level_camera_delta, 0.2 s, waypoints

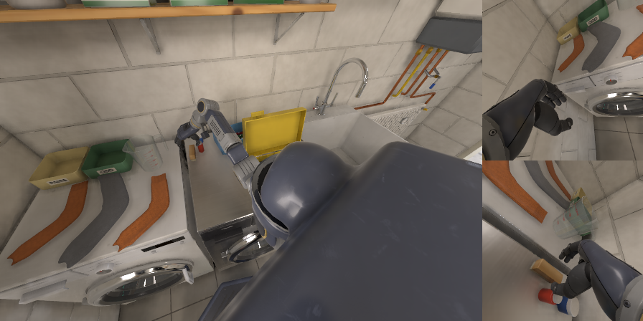R -249 522 592, -6 97 25, -97 0 -23, 53, tips 15 13 124, 24 81 126, 6 81 125, -10 41 66, -21 39 60. L -511 489 -82, -7 100 6, 71 9 -70, 36, tips 15 -21 124, 21 -72 125, 4 -72 125, -12 -73 122, -28 -75 109. Base. Head -56 47. Camera 603, 0 73 68, 100 0 0

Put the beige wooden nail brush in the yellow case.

R500505500500500500499t500502500i500498500m500499500r500500500l500500500 L500500500500500500499t500500499i500500500m500500500r500500500l499501501 B500500500
